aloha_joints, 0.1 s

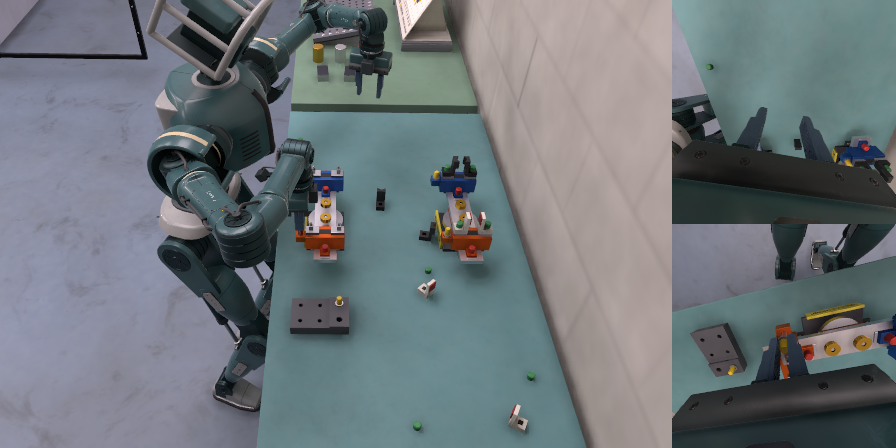R joints 108 47 -100 141 -80 82 -102, 271 -143 143, 0 0 -100, -25 97 0, 12. L joints 103 79 -79 123 -75 107 -47, 337 337 230, 1 0 -100, 100 -6 1, 47. Torso joints 405. Base. Camera 581 -1073 1110, -16 69 -70, 97 24 2
[1.791, 1.380, -1.383, 2.144, -1.311, 1.876, -0.822, 0.43, 1.890, 0.818, -1.753, 2.468, -1.389, 1.434, -1.775, 0.11, 0.405, 0.000, 0.000, 0.000]

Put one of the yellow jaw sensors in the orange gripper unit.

[1.791, 1.379, -1.384, 2.144, -1.311, 1.876, -0.822, 0.43, 1.862, 0.815, -1.774, 2.471, -1.433, 1.420, -1.767, 0.00, 0.405, 0.000, 0.000, 0.000]
